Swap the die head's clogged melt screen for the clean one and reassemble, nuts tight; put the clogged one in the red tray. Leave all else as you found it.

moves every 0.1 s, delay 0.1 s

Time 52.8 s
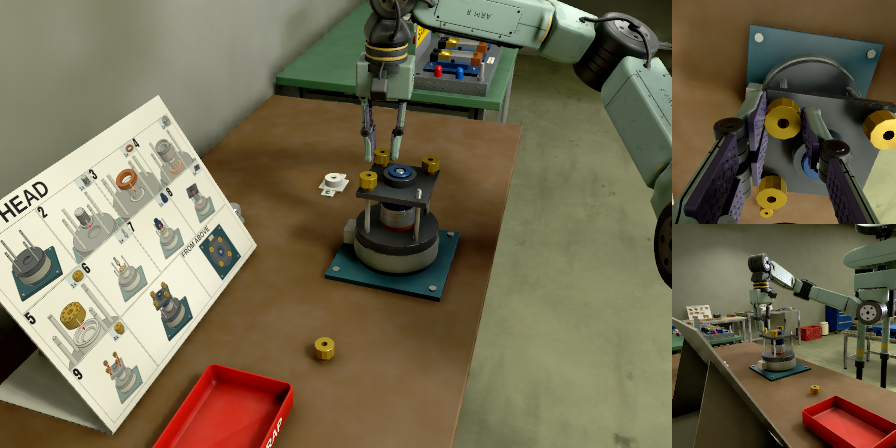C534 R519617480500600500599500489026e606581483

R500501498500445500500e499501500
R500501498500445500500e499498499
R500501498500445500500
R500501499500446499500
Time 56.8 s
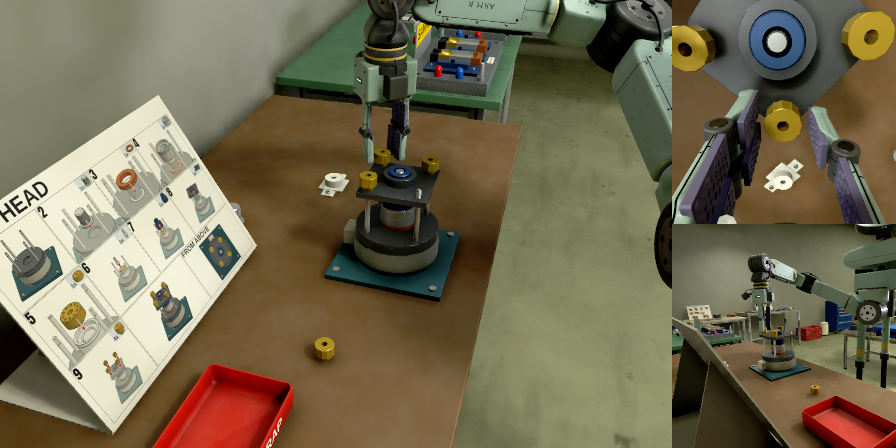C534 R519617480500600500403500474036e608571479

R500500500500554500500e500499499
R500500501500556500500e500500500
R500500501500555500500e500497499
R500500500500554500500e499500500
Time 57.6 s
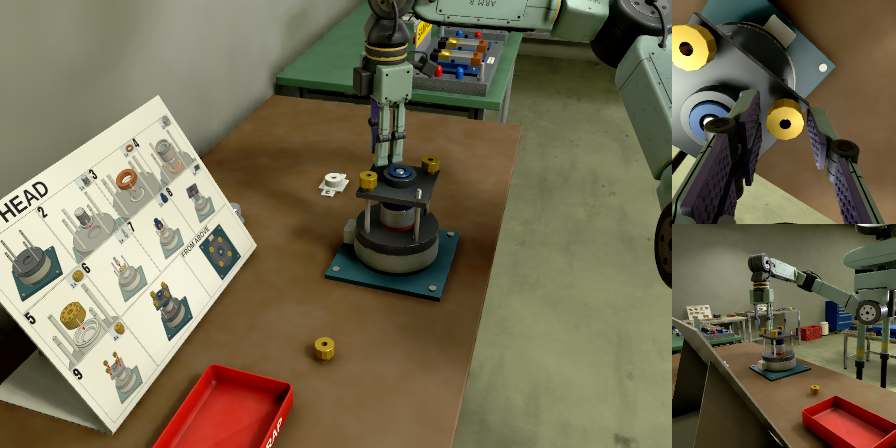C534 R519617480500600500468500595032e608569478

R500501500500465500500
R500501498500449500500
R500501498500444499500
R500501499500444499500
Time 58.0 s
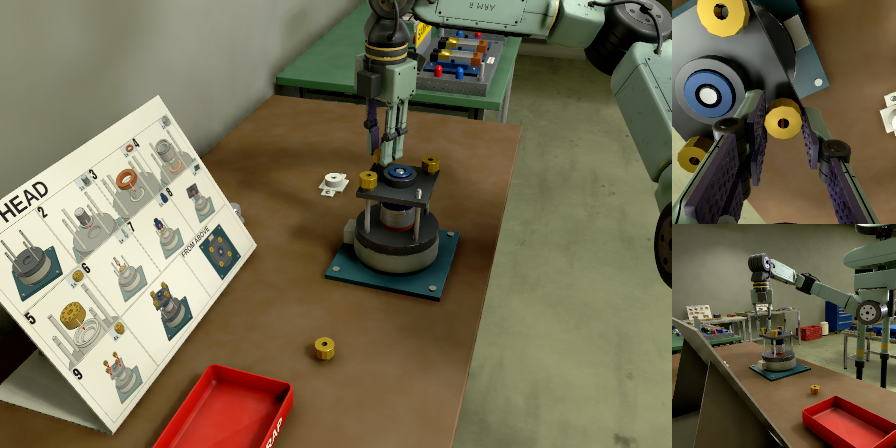C534 R519617480500600501418500557026e607574481

R500501499499443500500
R500501499499444500500e495518506
R500501499500444500500e496512504
R500501499500444500500e499502501
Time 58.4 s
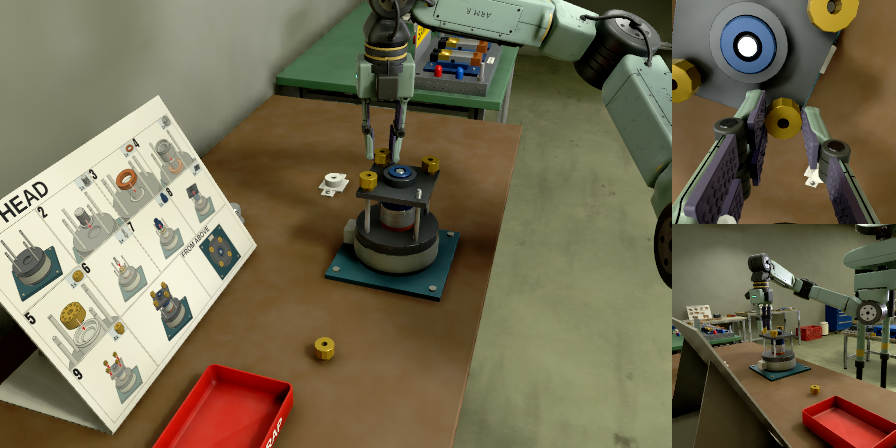C534 R519617480500600500401500488026e606579482

R500501499500444499500
R500501499500444499500e500498499
R500501499500444500500
R500501499500445500500e500500500
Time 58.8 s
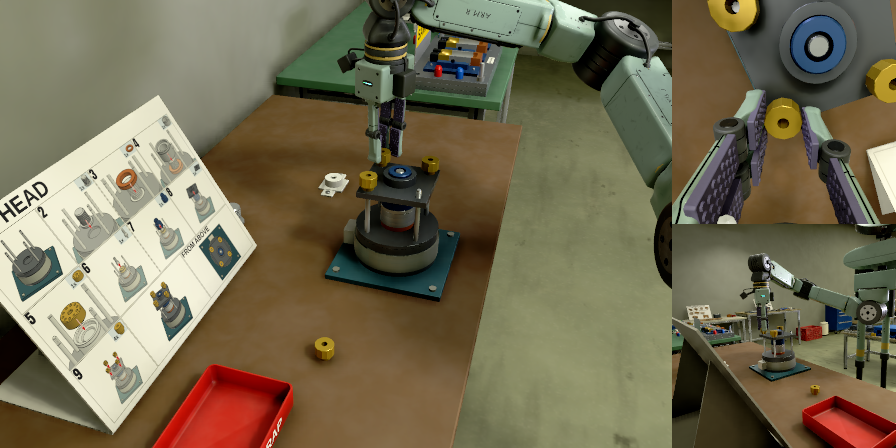C534 R519617480500600500442500418026e606580483

R500501499500445499500e501496499
R500501499500445500500
R500501499500444500500e500500500
R500501499500444500500e500498499
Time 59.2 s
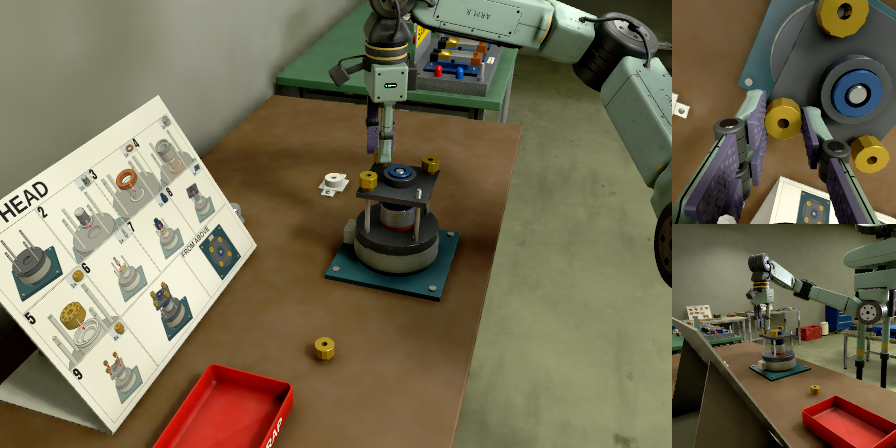C534 R519617480500600500520500402026e606580483

R500501499500444500500
R500501499500444500500e500499500
R500501499500444500500
R500501499500445500500e499501500
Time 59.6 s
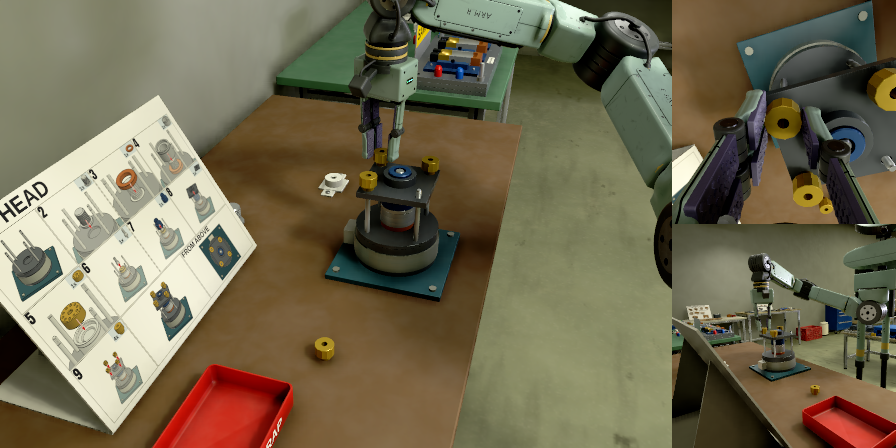C534 R519616480500600500586500449026e606580483

R499501499500445500500e500498499
R499501499500445500500
R500501499500444500500e500499500
R500501499500445499500e500498499
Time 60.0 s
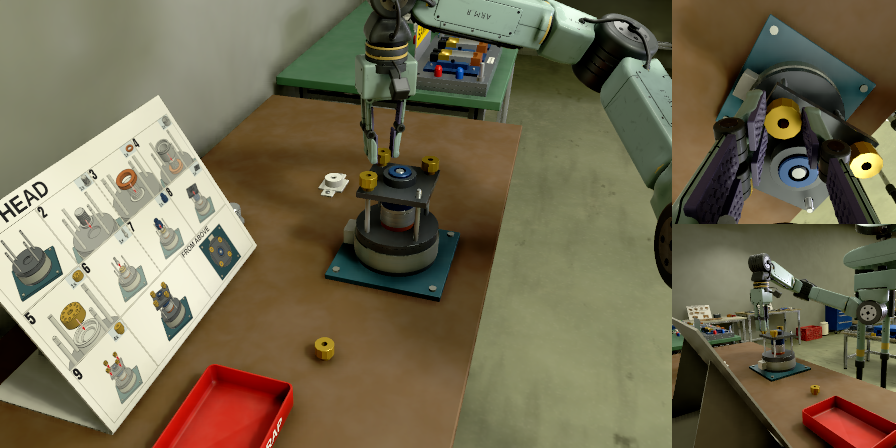C534 R519616480500600500596500529026e606581483

R500502498500444499500e498503501
R500502498500445499500e500499500
R500501498500444499500
R500502498500458499500
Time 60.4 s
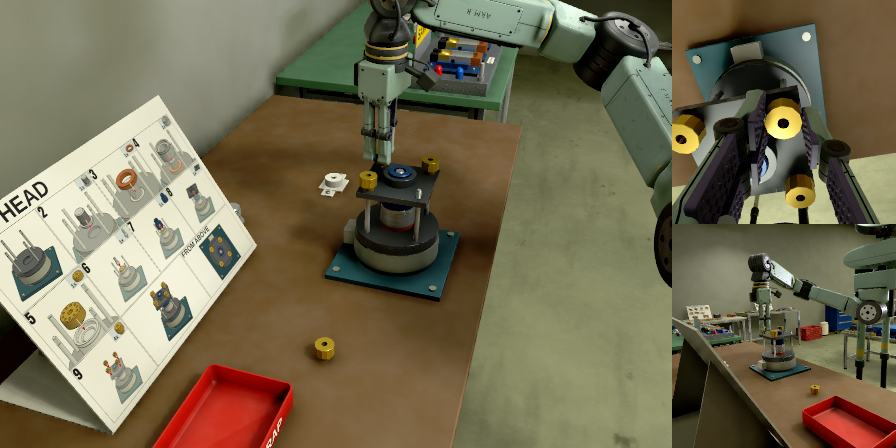C534 R519616480500600500543500590026e606580483

R500501498500479500500e499504501
hold
hold
hold
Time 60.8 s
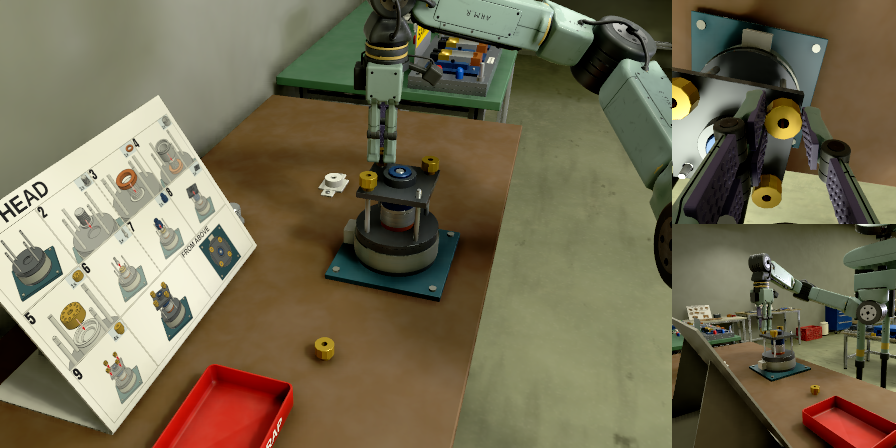C534 R519616480500600501516499599026e605582483

R500501498499500499514
R500501498499500499510
hold
hold
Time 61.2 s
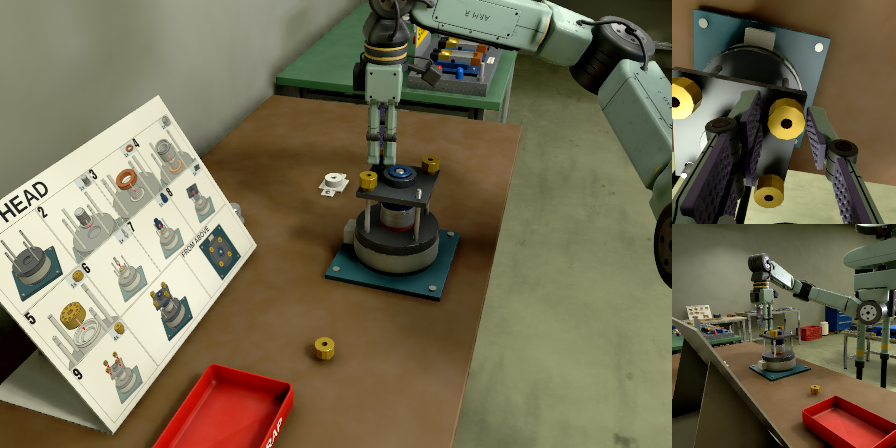C534 R519617480500600500516500599036e605582483

R500500500500513500500
R500500500500535500500
R500500500500550500500
R500500501501554500500e505483494
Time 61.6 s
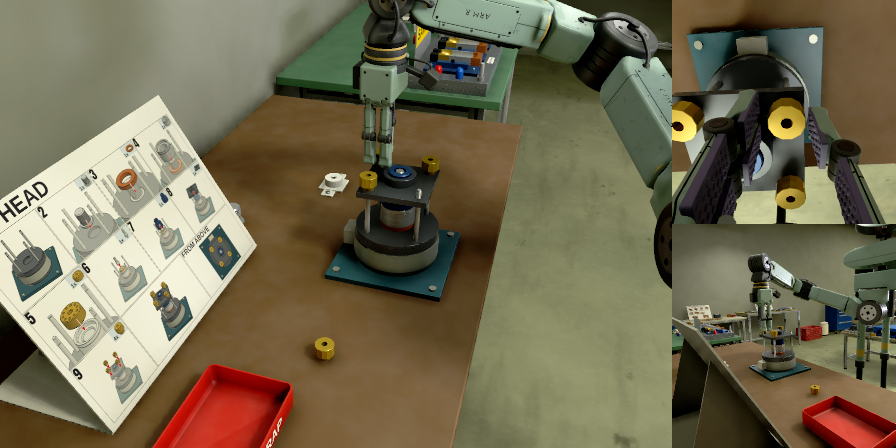C534 R519617480500600500548500588036e605580483

R500500501500555500500
R500500500500555500500
R500500500500556500500
R500500500500556500500e502495498
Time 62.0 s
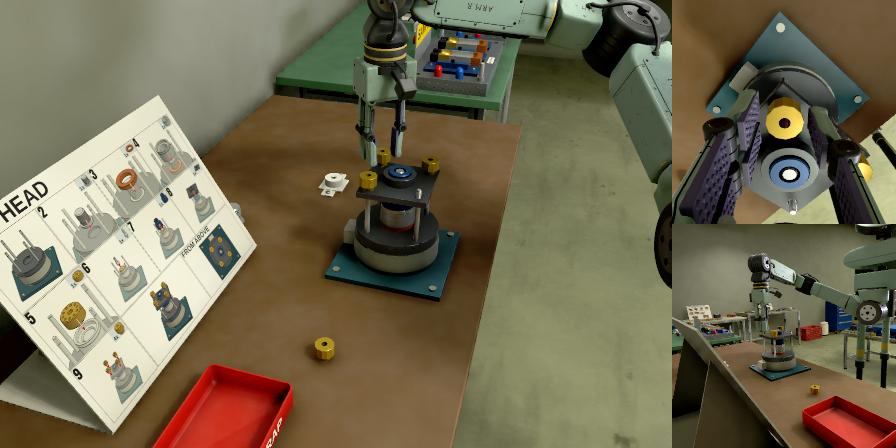C534 R519617480501600500597499525036e607573480

R500499500500555501500
R500500500500555501500e501500500
R501500500500556500500e500500500
R500501500500555500500e499503501
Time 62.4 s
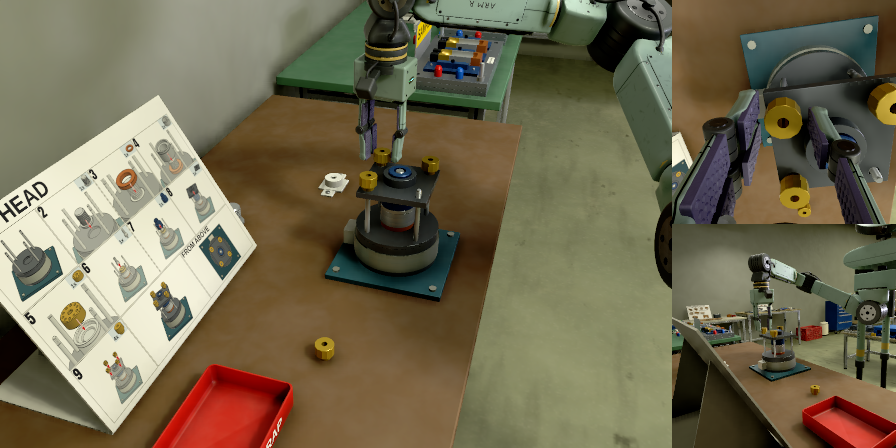C534 R519617480500600500577500436036e608571479

R500500500500554500500e500500500
R500500500500555500500e499502501
R500500500500556500500e500500500
R500500500500556500500e500499500
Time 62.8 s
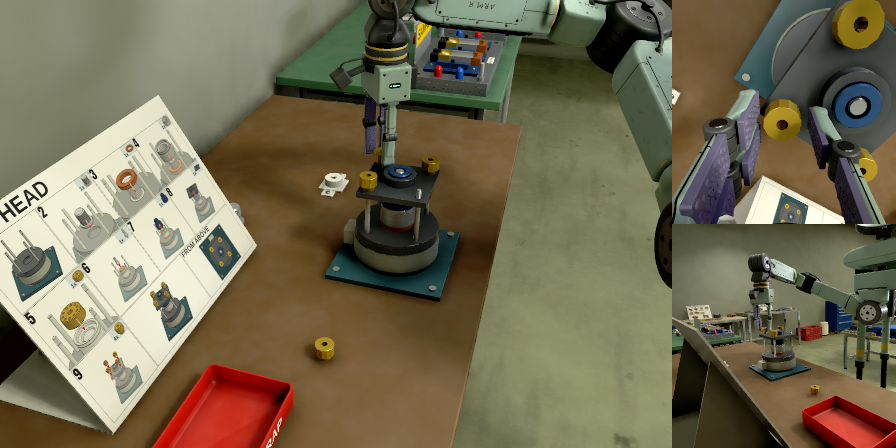C534 R519617480500600500516500401036e608572479

R500500500500556500500e500500500
R500500500500556500500e500501500
R500500500500556500500e499502501
R500499500500555500500
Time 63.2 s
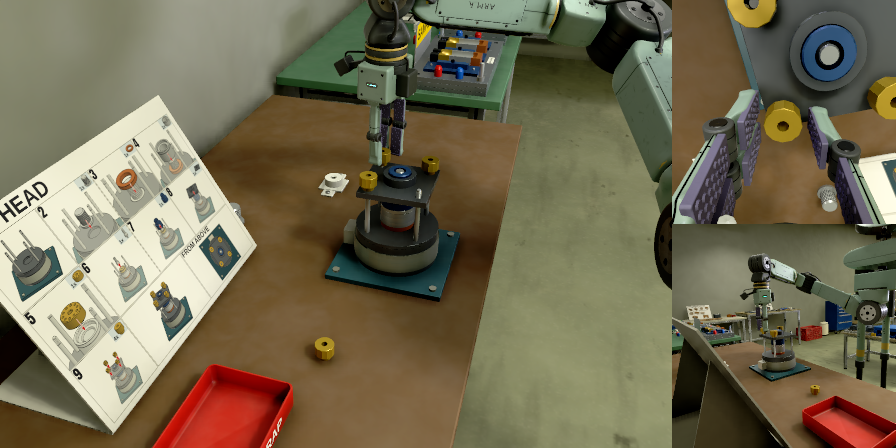C534 R519617480500600500437500422036e608572479

R500500500500555500500e500500500
R500500500500556500500e500501500
R499501500500555500500e499503501
R500500500500555500500
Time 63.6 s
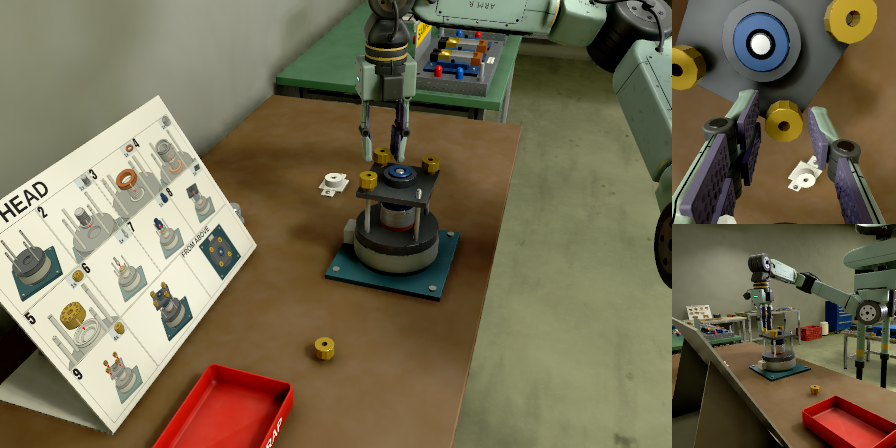C534 R519617480500600500400500494036e608571479

R500500500500554500500e500500500
R500500500500556500500e499500500
R500500500500555500500
R500500500500555500500e502486494
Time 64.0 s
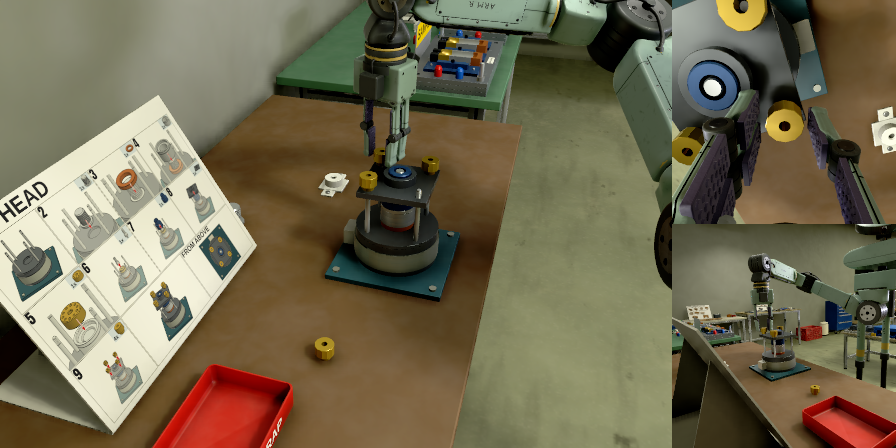C534 R519617480500600500435500576036e608569478

R501499500500542500482e501495498
R501500500500518500500
R500501500500491500500
R500500500500465500500
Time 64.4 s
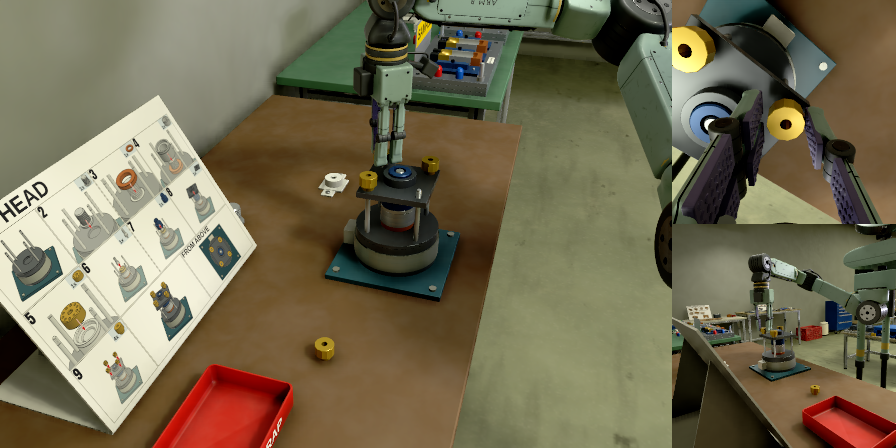C534 R519617480500600500466500594028e608568478

R500500498500449499500
R500500498500445499500
R500500498499443500500
R500500498499443500500e495520508
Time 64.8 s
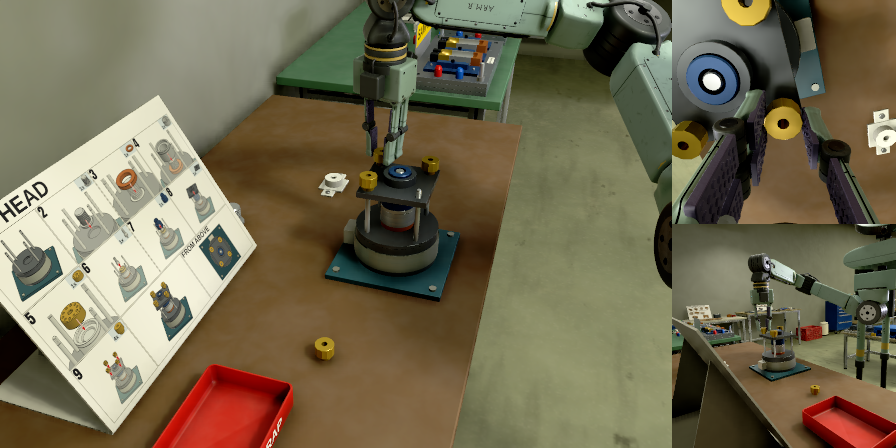C534 R519617480500600501413500549026e607573480

R500500498499443500500
R500500498499443499500
R501500498500444499500e499502500
R501500498500444500500
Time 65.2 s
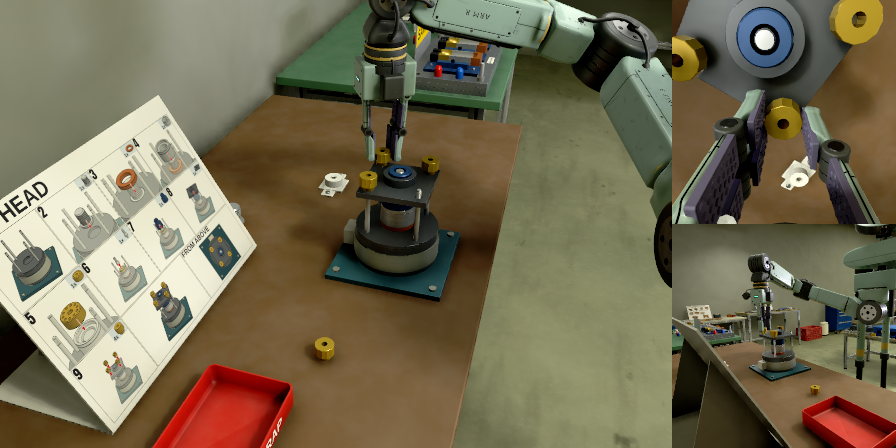C534 R518617480500600500405500468026e605580483

R501500498500444499500e499501500
R501500498499443499500e500497499
R501500499499444499500
R501500499500444499500e500500500
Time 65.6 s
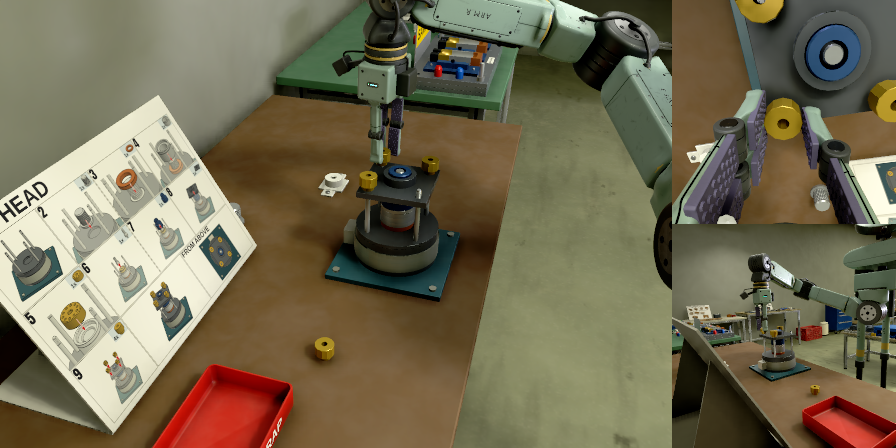C534 R518617480500600500469500405026e605581483

R501500499500444500500e501499500
R501500499500444500500e500499500
R501500499500443499500e500497499
R500500499500443499500
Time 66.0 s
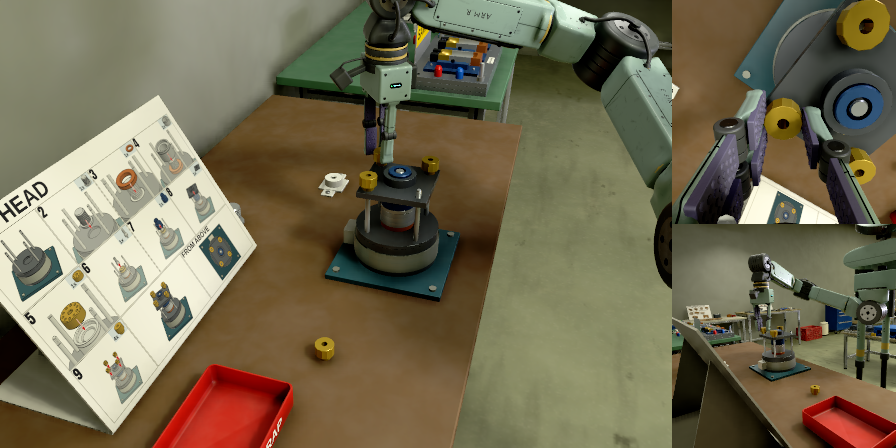C534 R519617480500600500539500408026e606580483

R500500499500443500500e500499500
R500500500500444500500e501497499
R500501500500444500500
R500501500500445500500e500500500
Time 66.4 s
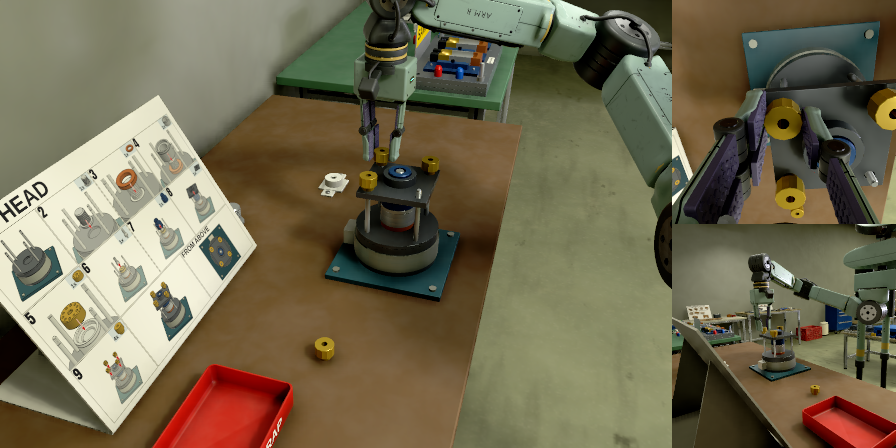C534 R519617480500600500595500468026e606580483

R500501499500445500500
R500501499500445500500e499500500
R500501499500444499500e500497499
R500501499500444500500
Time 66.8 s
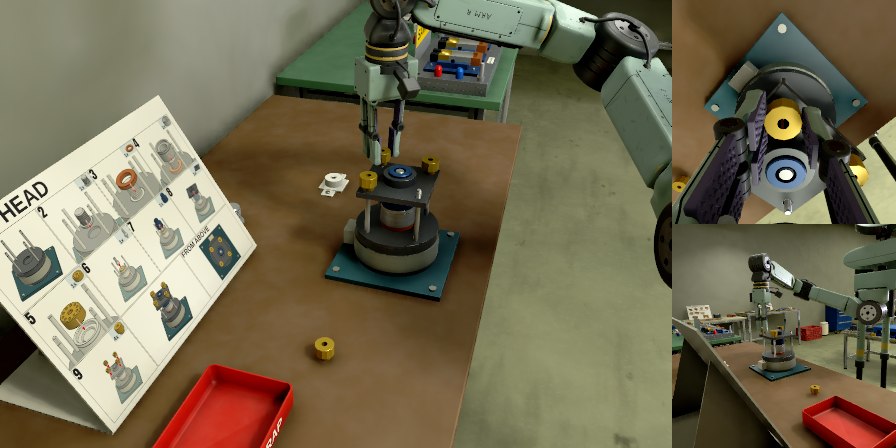C534 R519617480500600500588500548026e606580483

R500501499500444499500e496510503
R500501499500445499500e499498499
R500501499500457500500
R500501498500479500500
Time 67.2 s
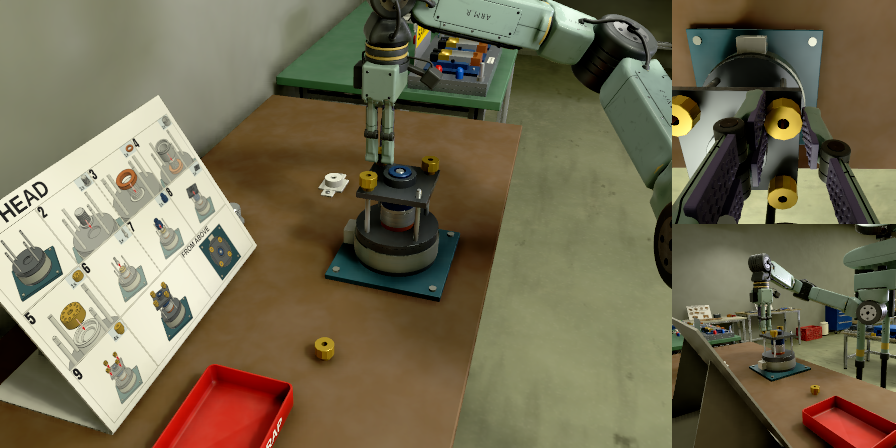C534 R519617480500600500526500597026e606581483

hold
hold
R500501498500500499515
R500501498500500499510
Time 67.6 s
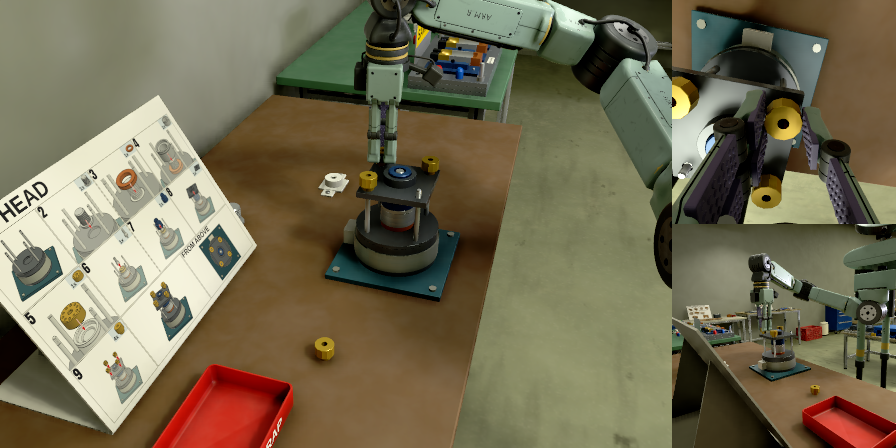C534 R519617480500600500516500599027e606581483

hold
hold
R500500500500504500500
R499500500500524500500
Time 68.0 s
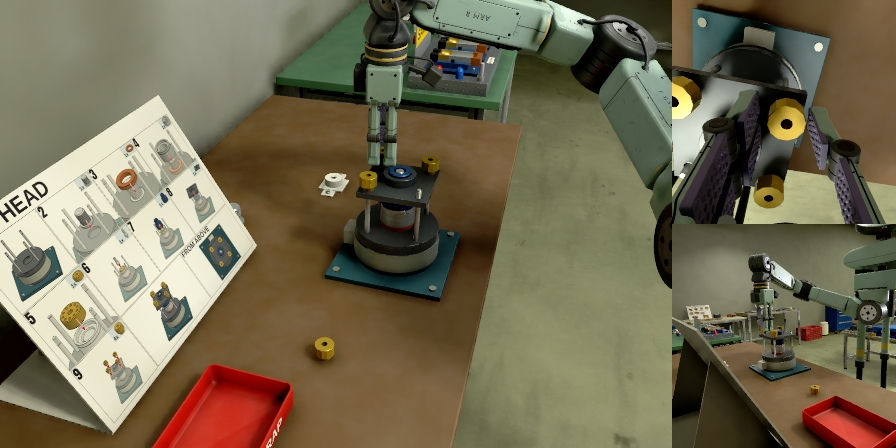C534 R519617480500600500516500599036e605581483

R500500500500544500500e504487496
R500499501500553500500
R500500500500555501500
R500500500500555501500
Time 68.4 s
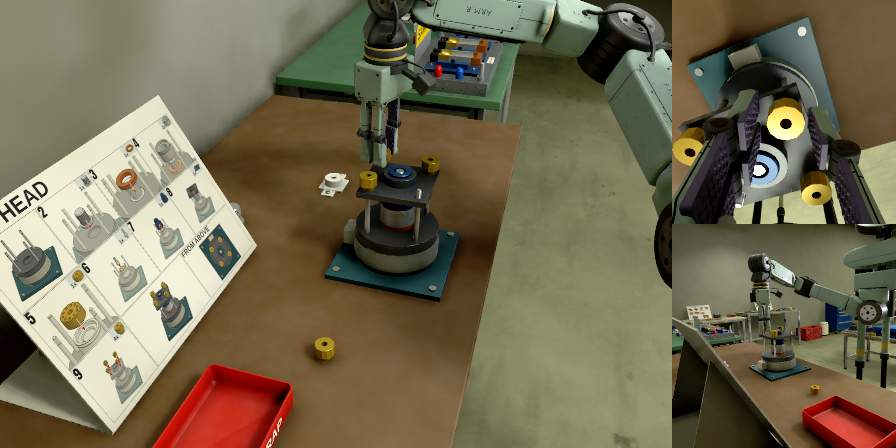C534 R519617480500600500579500562036e607575481

R500500500500556500500e504482492
R500499500500555500500e501492496
R500499500500555500500
R500500500500556500500e500503502
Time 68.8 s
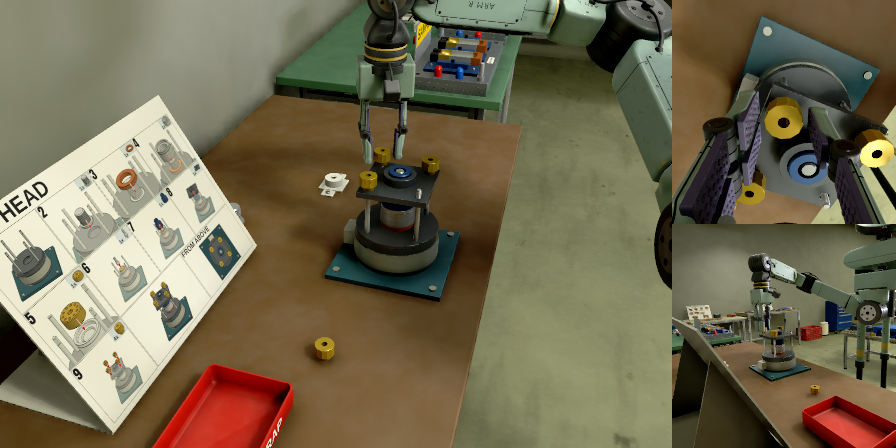C534 R519617480500600500600500494036e607571479

R500500500500556500500
R500501500500555501500e501501501
R500500500500554500500e501501500
R500500500500554500500e500503501
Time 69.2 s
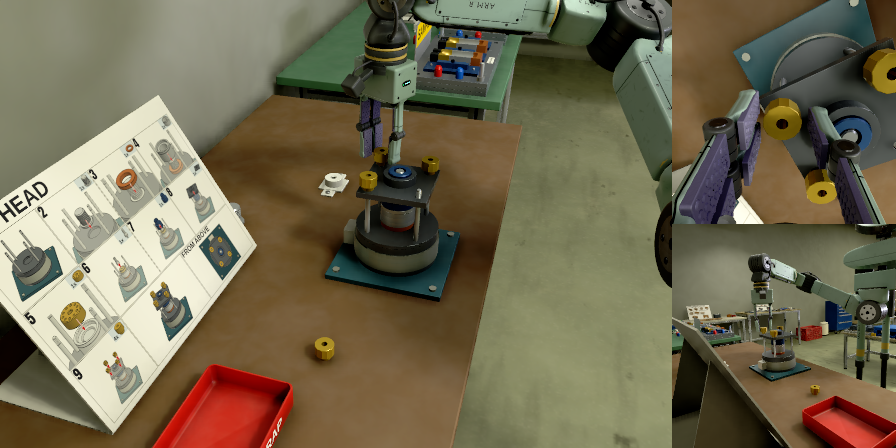C534 R519617480500600500562500422036e608571479

R500500500500555500500e500501500
R500500500500556500500e500502501
R500500500500556500500e500500500
R500500500500556500500e501497499
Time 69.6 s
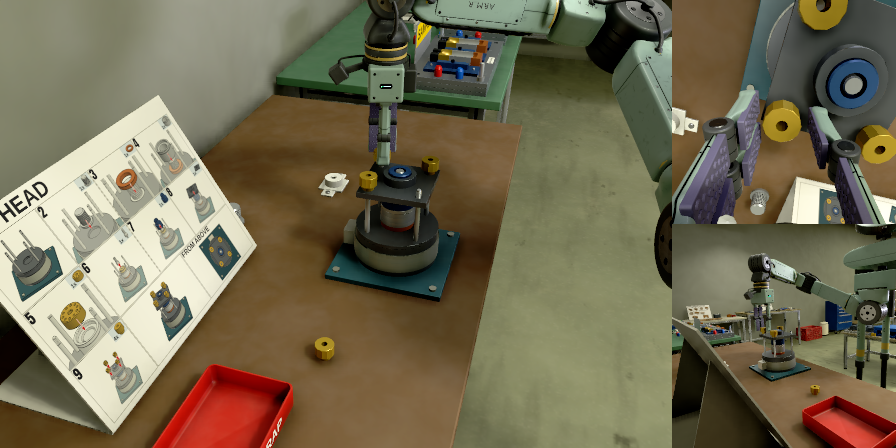C534 R519617480500600500483500401036e608572479

R500500500500554500500e500501500
R500500500500555500500e500500500
R500500500500556500500e500502501
R500500500500556500500
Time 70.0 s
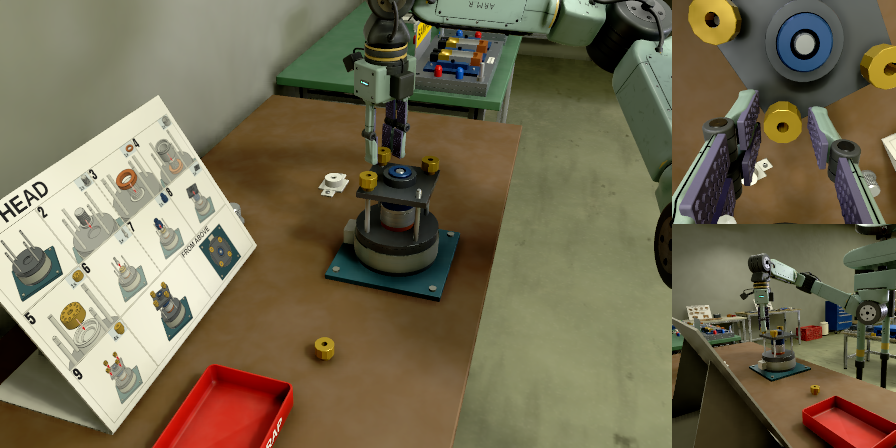C534 R519617480500600500416500445036e608571479

R500500500500554500500e500501500
R500500500501554500500e500501500
R500500501500556500500e499504502
R500500500500555500500e500499500
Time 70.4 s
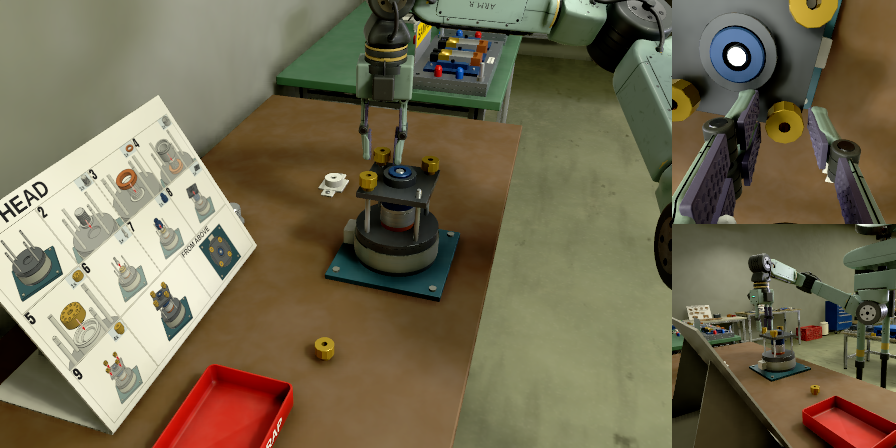C534 R519617480500600500403500525036e608571479

R500500500500555500500
R500500500500555500500e500496498
R500500500500551500482e500500500
R499501500500531500500
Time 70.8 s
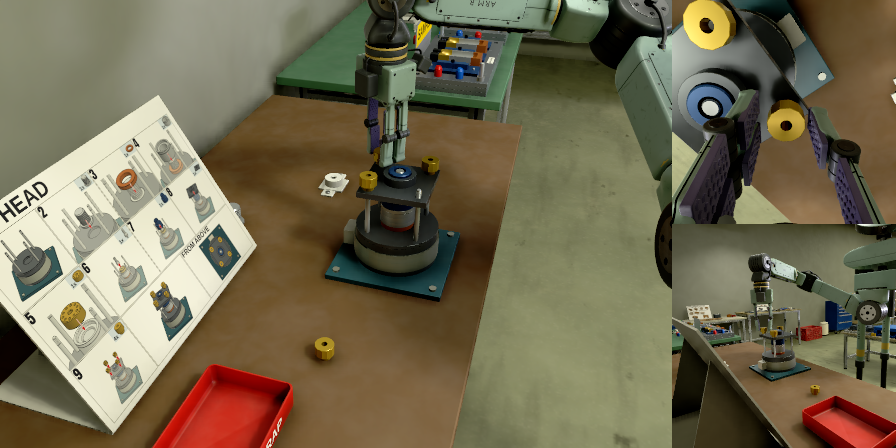C534 R519617480500600500452500588036e608570478

R500500500500505500500
R500499500500477500500
R501499499500455500500
R500499499500446500500
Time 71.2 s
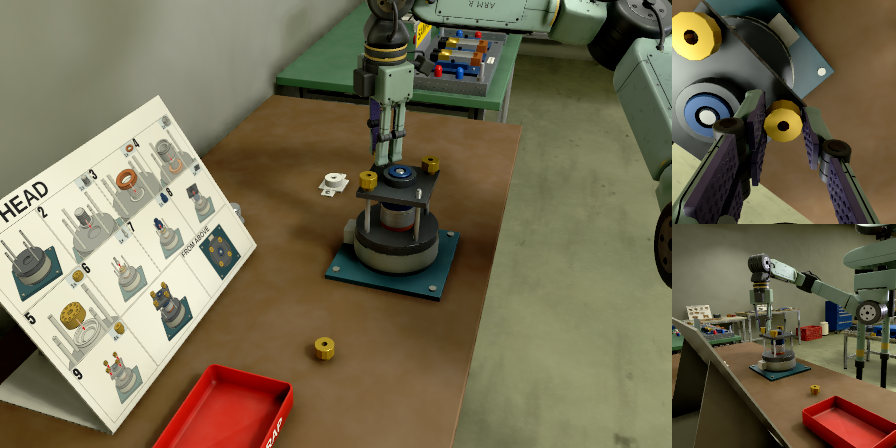C534 R519617480500600500447500585027e608570479

R500499498500444500500
R500499498500444500500e495519507
R500499499499444499500
R501499499499444499500
